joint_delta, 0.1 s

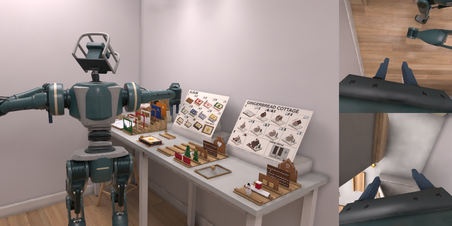R joints 93 79 -90 60 -91 92 -59, 410 -644 136, 1 0 -100, 65 -76 1, 86. L joints 59 69 -48 137 -87 107 -22, 304 260 152, -1 -1 -100, -100 -6 1, 36. Torso joints 352. Base. Camera -1595 184 574, 91 -36 -20, -36 -93 3

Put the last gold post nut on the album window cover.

R521521513538488537486500 B500500500
